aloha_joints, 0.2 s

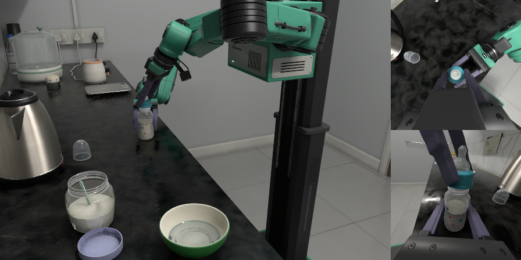R joints 67 64 -118 103 23 36 -152, 436 -66 45, 25 94 -24, 97 -26 0, 47. L joints 104 27 -111 126 63 -55 65, 430 -82 126, 35 -36 -86, -71 -70 0, 40. Torso joints 781. Camera 656 912 441, -34 -86 -38, -93 37 0
[1.807, 0.464, -1.929, 2.192, 1.097, -0.959, 1.130, 0.51, 1.170, 1.124, -2.065, 1.797, 0.402, 0.621, -2.645, 0.59, 0.781]

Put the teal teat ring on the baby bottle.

[1.803, 0.461, -1.932, 2.189, 1.091, -0.958, 1.133, 0.47, 1.170, 1.124, -2.065, 1.797, 0.401, 0.621, -2.645, 0.53, 0.781]
